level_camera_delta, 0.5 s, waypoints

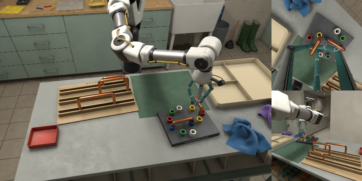R 290 697 656, 5 100 1, -96 5 -28, 8, tips 0 -19 200, 5 4 199, -5 4 199. Base. Camera 814, 1 69 73, 100 -1 0

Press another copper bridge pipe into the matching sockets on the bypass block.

R510512501499501499492t500508498i492495497m507495497 B500500500
